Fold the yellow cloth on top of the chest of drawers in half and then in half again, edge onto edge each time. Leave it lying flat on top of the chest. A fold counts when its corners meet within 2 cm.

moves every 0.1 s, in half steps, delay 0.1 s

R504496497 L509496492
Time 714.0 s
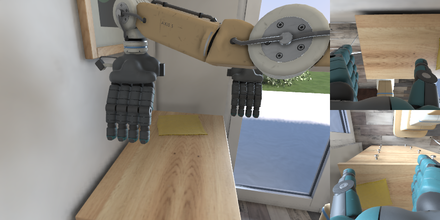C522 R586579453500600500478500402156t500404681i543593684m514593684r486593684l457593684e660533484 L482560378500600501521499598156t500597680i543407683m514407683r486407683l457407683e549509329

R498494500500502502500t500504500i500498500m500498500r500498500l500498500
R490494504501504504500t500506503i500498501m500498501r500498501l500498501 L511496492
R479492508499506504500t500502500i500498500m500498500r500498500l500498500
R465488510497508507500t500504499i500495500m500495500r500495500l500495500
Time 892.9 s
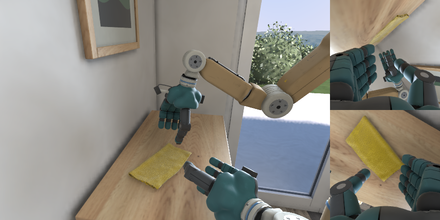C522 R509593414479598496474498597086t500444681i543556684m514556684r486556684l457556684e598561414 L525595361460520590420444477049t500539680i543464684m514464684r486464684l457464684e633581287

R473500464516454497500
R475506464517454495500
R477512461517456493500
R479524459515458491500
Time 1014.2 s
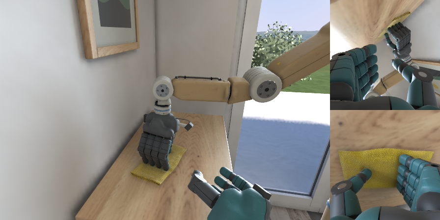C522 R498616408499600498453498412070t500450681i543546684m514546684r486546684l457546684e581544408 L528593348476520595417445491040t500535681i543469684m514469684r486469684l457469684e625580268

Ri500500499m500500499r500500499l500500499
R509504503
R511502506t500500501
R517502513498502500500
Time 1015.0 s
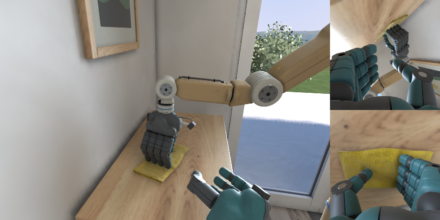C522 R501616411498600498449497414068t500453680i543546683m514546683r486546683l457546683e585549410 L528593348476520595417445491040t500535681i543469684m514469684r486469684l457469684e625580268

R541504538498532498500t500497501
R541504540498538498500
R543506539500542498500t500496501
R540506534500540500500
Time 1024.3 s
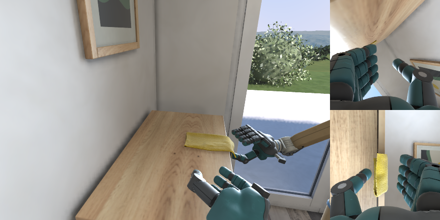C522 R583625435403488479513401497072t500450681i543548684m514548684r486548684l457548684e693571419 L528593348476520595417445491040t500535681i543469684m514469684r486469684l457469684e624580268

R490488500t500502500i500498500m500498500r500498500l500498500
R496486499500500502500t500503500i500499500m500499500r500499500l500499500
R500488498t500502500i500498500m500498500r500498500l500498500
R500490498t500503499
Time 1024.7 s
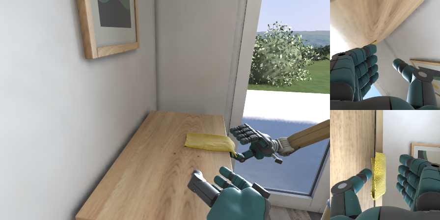C522 R581623435403484479517401496070t500451681i543546684m514546684r486546684l457546684e690572420 L528593348476520595417445491040t500535681i543469684m514469684r486469684l457469684e624580268

Rt500501500i500499500m500499500r500499500l500499500
hold
hold
hold
R502504498500500502500
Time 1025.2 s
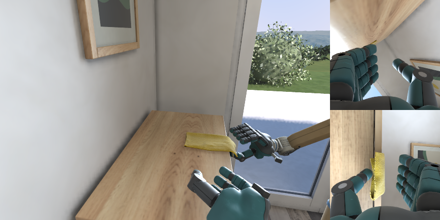C522 R581623435403485479517401496068t500452681i543546684m514546684r486546684l457546684e691571420 L528593348476520595417445491040t500535681i543469684m514469684r486469684l457469684e624580268

R500508498501500504500
R496508499501500508500
R492504501503500508500
R492498501503500506500
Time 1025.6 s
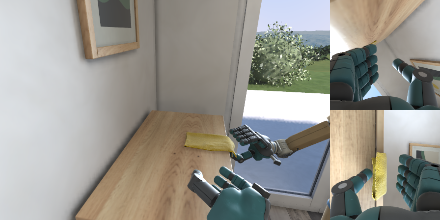C522 R580624435404481479521402496068t500452681i543546684m514546684r486546684l457546684e687573420 L528593348476520595417445491040t500535681i543469684m514469684r486469684l457469684e624580268

R492490499501500506500t500501500
R498486498i500499500m500499500r500499500l500499500
R498480498t500503500i500497500m500497500r500497500l500497500
R502480498i500499500m500499500r500499500l500499500
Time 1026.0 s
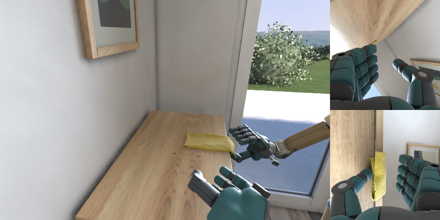C522 R579623436405479479523403495067t500452681i543545684m514545684r486545684l457545684e684574420 L528593348476520595417445491040t500535681i543469684m514469684r486469684l457469684e624580268

R505482495t500506500i500498500m500498500r500498500l500498500
R507486495t500509498i500497499m500497499r500497499l500497499
R508488497t500509498i500496499m500496499r500496499l500496499
Rt500506499
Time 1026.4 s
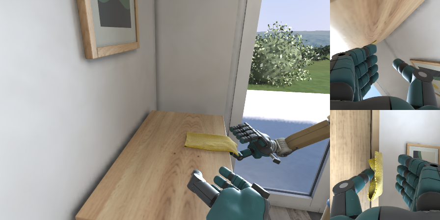C522 R580621435405479479523403495059t500457680i543542683m514542683r486542683l457542683e687573420 L528593348476520595417445491040t500535681i543469684m514469684r486469684l457469684e624580268

Rt500505499i500496500m500496500r500496500l500496500
Rt500496501i500499501m500499501r500499501l500499501
R502496498
Rt500495501
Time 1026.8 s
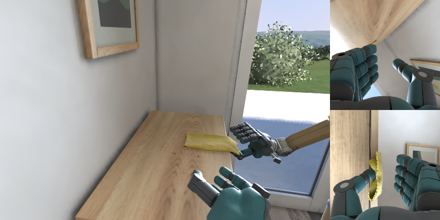C522 R580620436405478479523403495054t500460679i543539683m514539683r486539683l457539683e688572420 L528593348476520595417445491040t500535681i543469684m514469684r486469684l457469684e624580268

Rt500495501
R504496497t500495501i500501500m500501500r500501500l500501500
R511496496
R517496495t500494501i500503500m500503500r500503500l500503500
R521498492t500499500i500502500m500502500r500502500l500502500
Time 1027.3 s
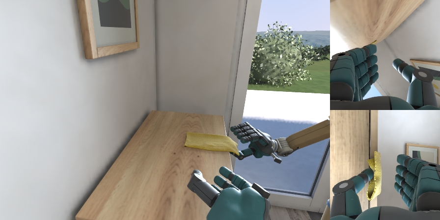C522 R581620435405478479523403495060t500455681i543540684m514540684r486540684l457540684e689572420 L528593348476520595417445491040t500535681i543469684m514469684r486469684l457469684e624580268

R519504493t500497500i500505500m500505500r500505500l500505500
R515512495t500500499i500502500m500502500r500502500l500502500
R508518497t500496500i500505500m500505500r500505500l500505500
R500520498t500499500i500501500m500501500r500501500l500501500
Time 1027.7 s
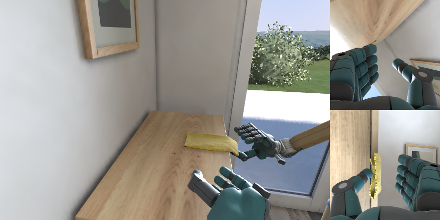C522 R585621434405478479523403495066t500452681i543544684m514544684r486544684l457544684e690572419 L528593348476520595417445491040t500535681i543469684m514469684r486469684l457469684e624580268

R494516499t500495500i500506500m500506500r500506500l500506500
R490510502
R492506501
hold
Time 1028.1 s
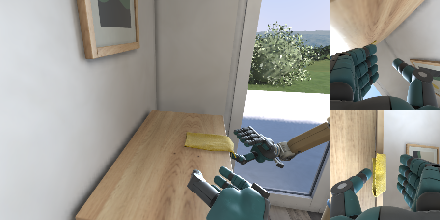C522 R584626435405478479524403495074t500449681i543549684m514549684r486549684l457549684e685574420 L528593348476520595417445491040t500535681i543469684m514469684r486469684l457469684e624580268

hold
hold
hold
hold
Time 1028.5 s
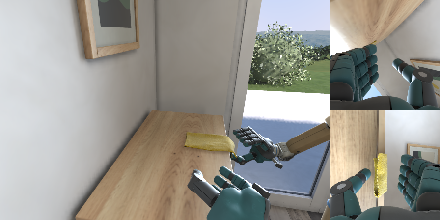C522 R583626435405478479524403495077t500448681i543550684m514550684r486550684l457550684e684574420 L528593348476520595417445491040t500535681i543469684m514469684r486469684l457469684e624580268

R492498499t500500499i500499500m500499500r500499500l500499500
R484498501t500501500i500498500m500498500r500498500l500498500
R480496501t500503500i500499500m500499500r500499500l500499500
R484492503t500502500i500498500m500498500r500498500l500498500
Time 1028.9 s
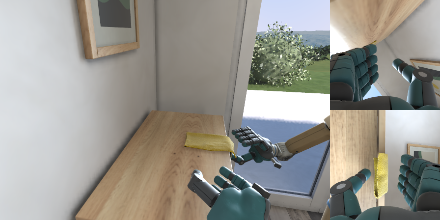C522 R582626435405478479524403495076t500448680i543550684m514550684r486550684l457550684e683574420 L528593348476520595417445491040t500535681i543469684m514469684r486469684l457469684e624580268

R488488502t500502500i500499500m500499500r500499500l500499500
R492484501t500505500i500497500m500497500r500497500l500497500
R492480499t500508499i500496499m500496499r500496499l500496499
R492480499
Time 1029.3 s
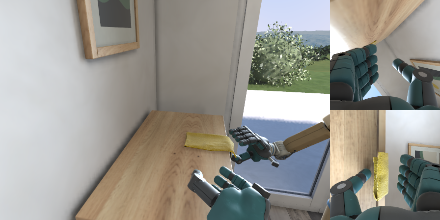C522 R579625436405479479522403495073t500449680i543548684m514548684r486548684l457548684e683574421 L528593348476520595417445491040t500535681i543469684m514469684r486469684l457469684e624580268

R495482497t500509499i500496500m500496500r500496500l500496500
R499484496t500506500i500496500m500496500r500496500l500496500
R505484495t500507500i500495500m500495500r500495500l500495500
R511486496t500504500
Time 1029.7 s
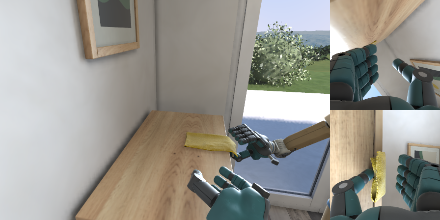C522 R579623436405479479522403495060t500457679i543543683m514543683r486543683l457543683e685573421 L528593348476520595417445491040t500535681i543469684m514469684r486469684l457469684e624580268

R515486495t500497501i500499500m500499500r500499500l500499500
R515484495t500498501i500498500m500498500r500498500l500498500
R511486496500500498500
R507484495499500496500t500501500
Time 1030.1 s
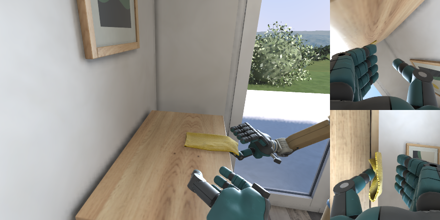C522 R581620435405478479523403495056t500458680i543540683m514540683r486540683l457540683e689572420 L528593348476520595417445491040t500535681i543469684m514469684r486469684l457469684e624580268

R503484495499500496500t500502500i500500501m500500501r500500501l500500501
R504482497500500498500t500506499i500499500m500499500r500499500l500499500
Rt500506499
Rt500500501i500498500m500498500r500498500l500498500
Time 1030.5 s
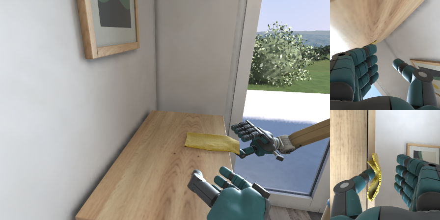C522 R582617435404481479520402495054t500459680i543539684m514539684r486539684l457539684e693570419 L528593348476520595417445491040t500535681i543469684m514469684r486469684l457469684e624580268

R500496498500500500500t500498500i500499500m500499500r500499500l500499500
hold
R502496498
Rt500499500
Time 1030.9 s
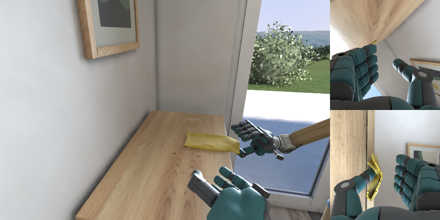C522 R582617435404481479520402495053t500460680i543538683m514538683r486538683l457538683e693570419 L528593348476520595417445491040t500535681i543469684m514469684r486469684l457469684e624580268

Rt500501500i500499500m500499500r500499500l500499500
R504496497t500502500
R508494497t500500501
R510490496t500501500
R510490496t500504500i500498500m500498500r500498500l500498500
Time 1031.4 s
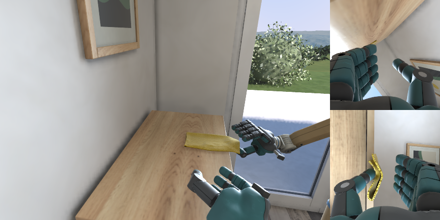C522 R583617435404481479520402495052t500460680i543537683m514537683r486537683l457537683e694570419 L528593348476520595417445491040t500535681i543469684m514469684r486469684l457469684e624580268

R510490496t500503500i500497500m500497500r500497500l500497500
R508488497i500499500m500499500r500499500l500499500
Rt500501500
Rt500502500i500499500m500499500r500499500l500499500
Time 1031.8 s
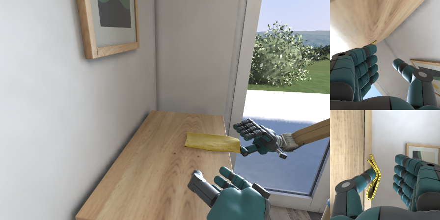C522 R584615435404481479520402495047t500462680i543535683m514535683r486535683l457535683e697569419 L528593348476520595417445491040t500535681i543469684m514469684r486469684l457469684e624580268

Rt500505499i500498500m500498500r500498500l500498500
R502496498t500501500i500501500m500501500r500501500l500501500
Ri500499500m500499500r500499500l500499500
hold
R500498498t500501500i500499500m500499500r500499500l500499500
R496498499t500504499i500499500m500499500r500499500l500499500
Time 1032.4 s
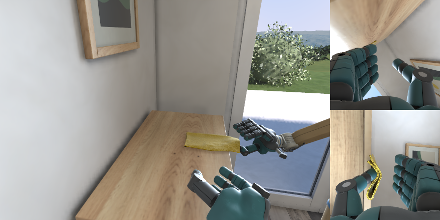C522 R584615435404481479520402495045t500464680i543534683m514534683r486534683l457534683e697569419 L528593348476520595417445491040t500535681i543469684m514469684r486469684l457469684e624580268

R490496500t500501500i500501500m500501500r500501500l500501500
R488496500t500503500i500499500m500499500r500499500l500499500
R488498502i500498500m500498500r500498500l500498500
R492500501t500501500i500499500m500499500r500499500l500499500
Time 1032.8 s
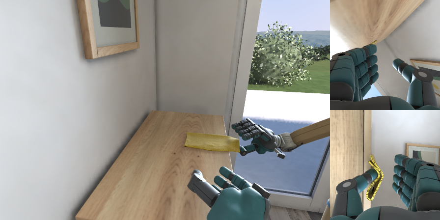C522 R582615435404481479520402495043t500466680i543534683m514534683r486534683l457534683e695569419 L528593348476520595417445491040t500535681i543469684m514469684r486469684l457469684e624580268

R496498499t500504499i500498500m500498500r500498500l500498500
Rt500499500i500501500m500501500r500501500l500501500
R500496498t500503500i500499500m500499500r500499500l500499500
Rt500499500i500498500m500498500r500498500l500498500
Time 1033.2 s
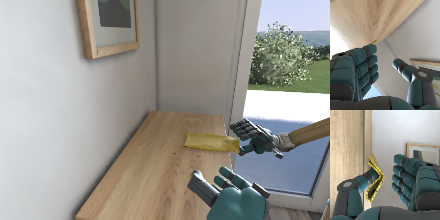C522 R581615435404481479520402495039t500468680i543532683m514532683r486532683l457532683e694570420 L528593348476520595417445491040t500535681i543469684m514469684r486469684l457469684e624580268

Rt500501500i500499500m500499500r500499500l500499500
R502496498t500505499i500498500m500498500r500498500l500498500
R502496498500500498500t500500501
R502496498499500494500t500501500i500499500m500499500r500499500l500499500
R502498498498500490500t500503500i500499500m500499500r500499500l500499500
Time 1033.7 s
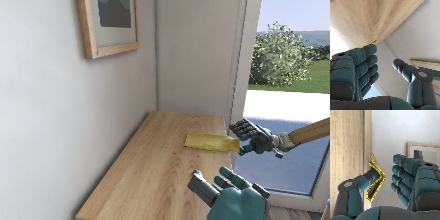C522 R580615436404482479519402496035t500469680i543530683m514530683r486530683l457530683e694570420 L528593348476520595417445491040t500535681i543469684m514469684r486469684l457469684e624580268

R500500498498500486500t500502500i500496500m500496500r500496500l500496500
R498502498497500482500t500504500
R496500499497500482500i500496500m500496500r500496500l500496500
R497500496495500483500t500504500i500496500m500496500r500496500l500496500
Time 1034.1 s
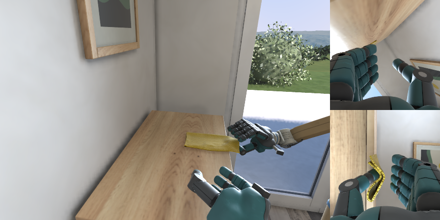C522 R580616436402493480508400498029t500472680i543527683m514527683r486527683l457527683e698568420 L528593348476520595417445491040t500535681i543469684m514469684r486469684l457469684e624580268

R500502498495500483500i500496500m500496500r500496500l500496500
R500502498497500482500t500503501i500496501m500496501r500496501l500496501
R500502498497498484500t500503501i500496501m500496501r500496501l500496501
R500500498498500488500t500503501i500496500m500496500r500496500l500496500
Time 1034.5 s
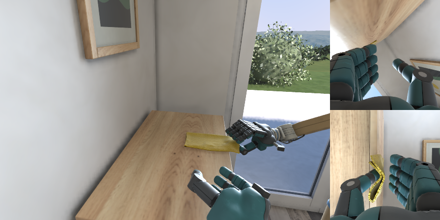C522 R579617436402505480494400501021t500476680i543523684m514523684r486523684l457523684e702565420 L528593348476520595417445491040t500535681i543469684m514469684r486469684l457469684e624580268

R500502498498500490500t500504501i500494500m500494500r500494500l500494500
R502502498499500492500t500505500i500494500m500494500r500494500l500494500
R502502498499500494500t500505500i500495500m500495500r500495500l500495500
R502502498499500496500t500505500i500494500m500494500r500494500l500494500
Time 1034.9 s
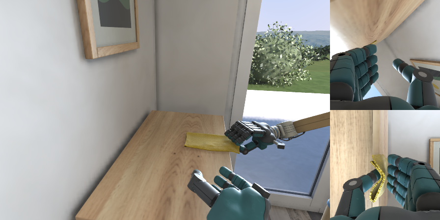C522 R579618436403512479487401503010t500480680i543516684m514516684r486516684l457516684e704564421 L528593348476520595417445491040t500535681i543469684m514469684r486469684l457469684e624580268

Rt500505500i500494500m500494500r500494500l500494500
Rt500505500i500495500m500495500r500495500l500495500
Rt500505500i500494500m500494500r500494500l500494500
Rt500506500i500494500m500494500r500494500l500494500
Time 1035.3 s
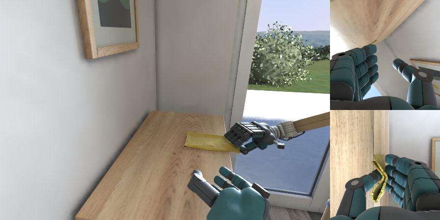C522 R579619436403513479486401503001t500484681i543511684m514511684r486511684l457511684e704564421 L528593348476520595417445491040t500535681i543469684m514469684r486469684l457469684e624580268

Rt500501499i500493499m500493499r500493499l500493499
Rt500506497i500497498m500497498r500497498l500497498
Rt500510497i500495498m500495498r500495498l500495498
Rt500510497i500496498m500496498r500496498l500496498
R502496498
R506494497500500498500
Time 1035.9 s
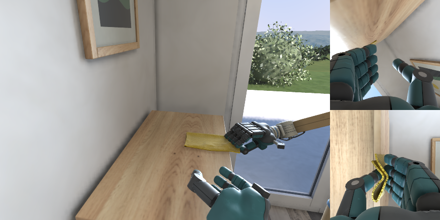C522 R579619436403513479486401503000t500483682i543508684m514508685r486508685l457508684e704564421 L528593348476520595417445491040t500535681i543469684m514469684r486469684l457469684e624580268

R513492494499500494500
R523490492498500490500
R527486491497500484500
R527480491497498480500
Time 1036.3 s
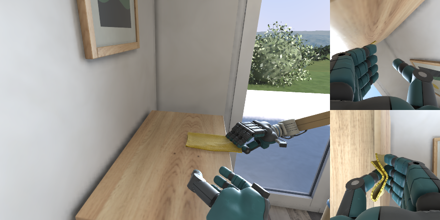C522 R581618435404517479482402504000t500483682i543508684m514508684r486508684l457508684e708561421 L528593348476520595417445491040t500535681i543469684m514469684r486469684l457469684e624580268

R523474492496498478500
R515474495496500478500t500510496
R508476497497500480500t500511496i500495498m500495498r500495498l500495498
R501480496495500483500t500512496
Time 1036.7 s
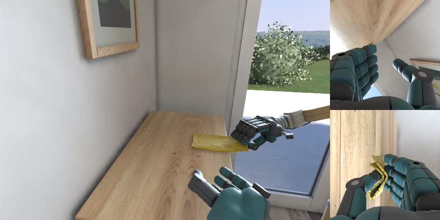C522 R586614434408532478466406507000t500483682i543508684m514508684r486508684l457508684e715554425 L528593348476520595417445491040t500535681i543469684m514469684r486469684l457469684e624580268

R499482496495500485500t500511496
R500480498498500486500t500509497i500496498m500496498r500496498l500496498
R498480498498500486500
R497482496496500487500
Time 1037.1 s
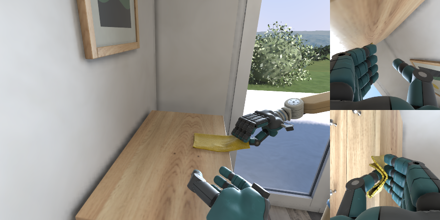C522 R586610434412542477455411509000t500483682i543508684m514508684r486508684l457508684e717549431 L528593348476520595417445491040t500535681i543469684m514469684r486469684l457469684e624580268

R495482497496500487500
R494482499497500484500
R492482499497500484500
R490482500497500482500
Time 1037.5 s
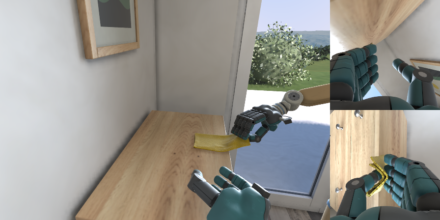C522 R585607434417551476446417511000t500483682i543508684m514508684r486508684l457508684e716546439 L528593348476520595417445491040t500535681i543469684m514469684r486469684l457469684e624580268

R486482500497500480500
R482480503497500480500
R484482503495500485500t500510496
R490488500498502488500t500511495m500495498r500495498
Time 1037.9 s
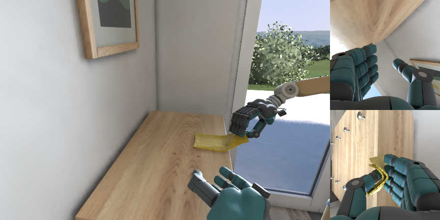C522 R581604435425561475435425513000t500483682i543508684m514508684r486508684l457508684e710543449 L528593348476520595417445491040t500535681i543469684m514469684r486469684l457469684e624580268

R496492499t500510497m500496499r500496499
R500494498500500498500t500509497
hold
hold
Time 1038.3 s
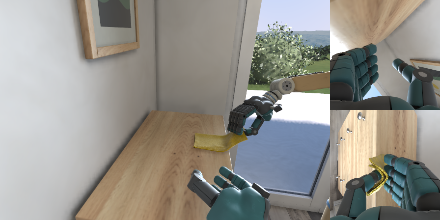C522 R579603436428565474431429515000t500483682i543508684m514508684r486508684l457508684e707543452 L528593348476520595417445491040t500535681i543469684m514469684r486469684l457469684e624580268

hold
R497494496499500496500
R491492497498500488500
R484486501494500479500
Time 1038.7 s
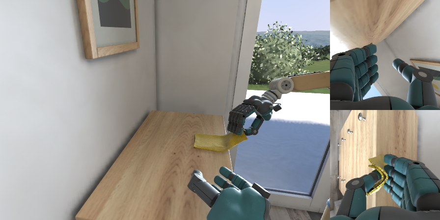C522 R579603436430566474429431515000t500483682i543508684m514508684r486508684l457508684e706543453 L528593348476520595417445491040t500535681i543469684m514469684r486469684l457469684e624580268

R476482504493500469500
R470482505494498463500t500511496
R467482506493498461500i500496498l500496498
R465484506493500461500t500512495i500495498m500495498r500495498l500495498
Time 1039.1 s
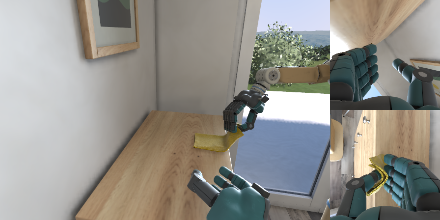C522 R573600437447579470415451518000t500483682i543508684m514508684r486508684l457508684e693544462 L528593349476520595417445491040t500535681i543469684m514469684r486469684l457469684e624580268

R464486504494500463500t500513495
R464488504494500465500t500514494
R465490506492500465500m500495498r500495498
R465494506492500467500
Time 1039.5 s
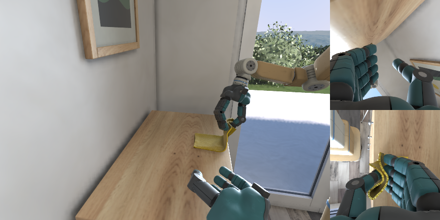C522 R566599439471589465405477521000t500483682i543507684m514507684r486507684l457507684e669552464 L528593348476520595417445491040t500535681i543469684m514469684r486469684l457469684e625580268

R464496504495498468500
R466498504495498472500
R472500503498500478500
R482500501500500486500t500513495
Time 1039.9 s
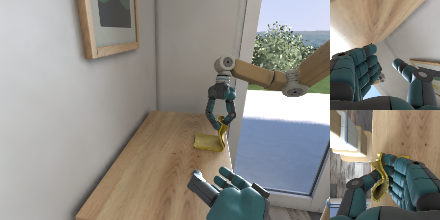C522 R558599440491591460402500521000t500483682i543507684m514507684r486507684l457507684e646557460 L528593348476520595417445491040t500535681i543469684m514469684r486469684l457469684e625580268

R489498498499500492500t500514494
R498498498t500511496i500497499m500497499r500497499l500497499
Rt500509497
R502496498502500500500
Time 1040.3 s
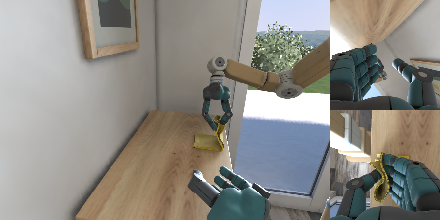C522 R556599441496591459402505521000t500482682i543507684m514507684r486507684l457507684e638558458 L528593348476520595417445491040t500535681i543469684m514469684r486469684l457469684e625580268

hold
hold
hold
hold
R498498498500500498500
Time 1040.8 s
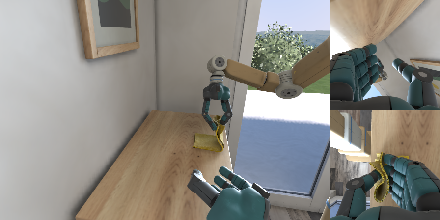C522 R556599441497591460402506521000t500482682i543507684m514507684r486507684l457507684e637558457 L528593348476520595417445491040t500535681i543469684m514469684r486469684l457469684e625580268

R492498499499500496500
R482500501498500490500
R476502502498502486500
R470504501498502486500t500510496
